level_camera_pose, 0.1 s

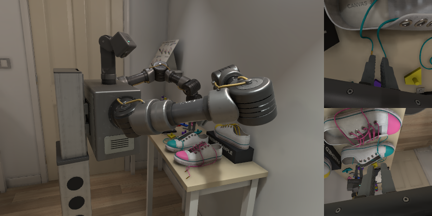R 193 292 894, -28 81 52, -88 0 -47, 12. L 197 450 1185, -1 100 0, -100 -1 2, 12. Base. Camera 507, 1 25 97, 100 -4 0
R548573473472581552412500453012 L549612546499600500400499502012 B500500500

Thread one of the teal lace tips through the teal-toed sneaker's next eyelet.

L552614545500600500400500497012
